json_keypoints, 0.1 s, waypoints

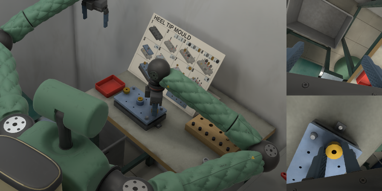R 549 -39 72, -1 0 -100, -86 -50 1, 29. L 797 453 189, 0 0 -100, 0 -100 0, 110. Camera -594 -631 1283, 65 37 -66, 54 -84 6
{"right": {"points": [550.1, -38.3, 191.5, 570.1, -26.3, 71.2, 527.4, -51.2, 71.8]}, "left": {"points": [797.3, 453.3, 309.1, 797.1, 388.1, 189.2, 797.1, 518.1, 189.0]}}

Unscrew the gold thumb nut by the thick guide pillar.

{"right": {"points": [550.8, -37.6, 191.5, 567.2, -25.0, 71.2, 531.6, -51.6, 71.8]}, "left": {"points": [797.5, 452.6, 309.0, 797.4, 387.5, 189.1, 797.3, 517.5, 189.0]}}
